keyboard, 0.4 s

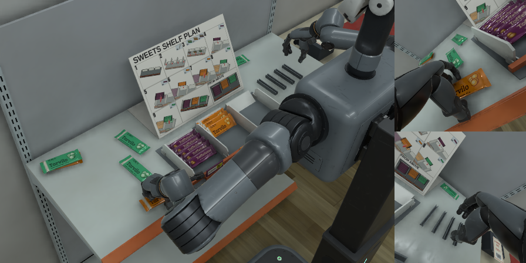R 396 1041 1382, 0 100 0, -66 0 75, 42, tips 17 17 124, 26 76 125, 6 76 125, -13 40 67. L -79 1192 833, 0 100 0, 68 0 -73, 32, tips 17 -13 110, 27 -79 111, 6 -44 75, -13 -40 66. Base. Camera 1194, 2 73 69, 100 -3 0

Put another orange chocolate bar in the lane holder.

L> x22 thumb 1 -5 -1 index 0 5 -2 middle 0 0 -3 ring 0 0 -2
